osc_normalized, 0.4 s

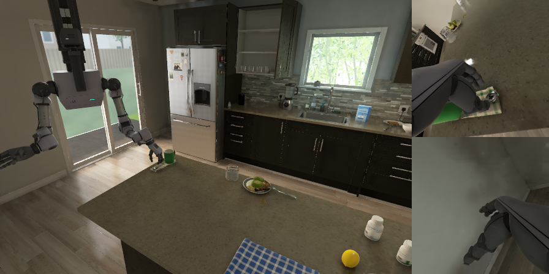R 498 -437 324, 78 -59 -20, -60 -80 0, 96, tips 15 -12 123, 26 105 124, 5 106 126, -16 106 122, -40 102 103. L 454 354 75, -12 -9 -99, -78 -60 15, 38, tips 15 -20 125, 23 -73 125, 5 -73 125, -11 -40 66, -27 -38 59. Base. Camera 1868 -134 852, -77 51 -37, 55 83 0

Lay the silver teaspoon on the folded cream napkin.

[0.000, 0.000, 0.000, 0.000, 0.000, 0.000, -1.00, 0.000, 0.000, 0.000, 0.000, 0.000, 0.000, 0.000, 0.000, 0.000, 0.000, 0.000, 0.000, 0.000, 0.000, 0.000, 0.014, -0.081, 0.331, 0.013, -0.030, -0.344, 0.20, 0.000, 0.000, 0.000, 0.000, 0.000, 0.000, 0.000, 0.000, 0.000, 0.000, 0.000, 0.000, 0.000, 0.000, 0.000, 0.000, 0.000, 0.000]
